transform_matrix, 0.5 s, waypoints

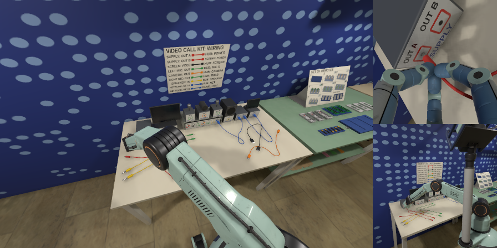R 679 369 45, 71 1 -70, -70 -1 -71, 1, tips 0 -8 147, 7 4 143, -8 4 143. Base. Head -14 44. Camera 52 190 731, 70 -17 -69, -24 -97 0
matrix: 0.010 -0.700 0.714 0.679 -1.000 -0.008 0.006 0.369 0.002 -0.714 -0.700 0.045; gripper: 0.001; thumb: 0.000 -0.008 0.147; index: 0.007 0.004 0.143; middle: -0.008 0.004 0.143
base: 0.000 0.000 0.000
head: -0.244 0.767

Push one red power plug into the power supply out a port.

matrix: 0.001 -0.655 0.756 0.683 -1.000 0.000 0.001 0.368 0.000 -0.756 -0.655 0.045; gripper: 0.000; thumb: 0.000 -0.006 0.146; index: 0.000 0.001 0.139; middle: -0.001 0.000 0.139
